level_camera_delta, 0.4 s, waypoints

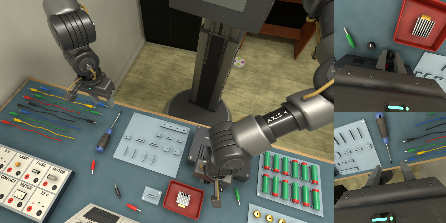R -237 567 393, 0 100 0, -95 0 32, 52. L 124 680 145, -1 100 0, -95 0 31, 21. Base. Camera 719, -1 85 53, 100 2 0

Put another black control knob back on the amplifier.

R500500500 L502447503500500500479 B500500500
